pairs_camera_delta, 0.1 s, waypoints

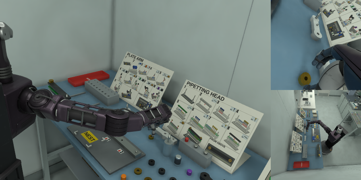R 83 212 1257, -7 89 45, -17 -46 87, 42, tips 12 12 104, 20 66 105, 6 67 105, -9 34 55, -18 33 50. Base. Camera 800, 7 -89 -45

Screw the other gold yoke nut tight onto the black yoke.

position x=+0 y=+20 z=+11 rotation rx=+0.4 ry=+0.5 rz=+0.2 grip=+1 thumb thumb_x=+0 thumb_y=+0 thumb_z=+0 middle middle_x=+0 middle_y=+0 middle_z=+0 ring ring_x=+0 ring_y=+0 ring_z=-1 little little_x=+1 little_y=+0 little_z=-1 | base forward=+0 left=-1 turn_left=+0.0
